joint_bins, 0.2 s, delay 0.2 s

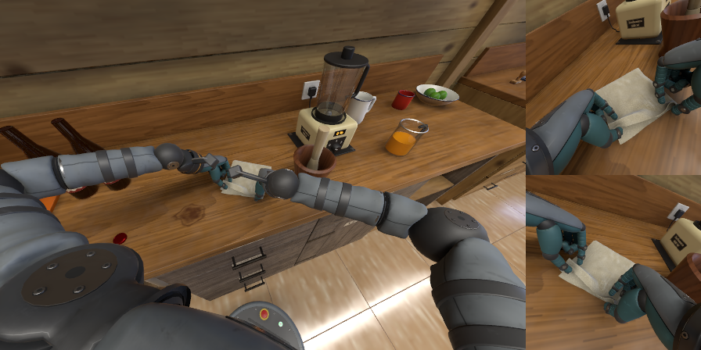R joints 79 0 -97 90 -134 61 -91, 410 190 18, -13 26 -96, 94 33 -4, 7, tips 15 30 124, 16 59 126, 7 44 73, -10 41 63, -22 40 57. L joints 57 91 -77 117 68 -35 47, 407 303 18, 0 -29 -96, -99 -10 3, 8, tips 15 -30 124, 16 -62 126, 6 -44 73, -10 -39 63, -21 -39 57. Torso joints 732. Camera 124 36 489, 59 28 -76, 43 -90 0

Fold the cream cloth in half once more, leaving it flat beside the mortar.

128 128 128 130 127 129 130 46 128 128 128 128 128 128 128 128 128 128 127 128 128 127 128 128 130 128 130 127 128 129 39 128 128 128 128 131 130 128 128 128 128 128 128 128 128 128 128
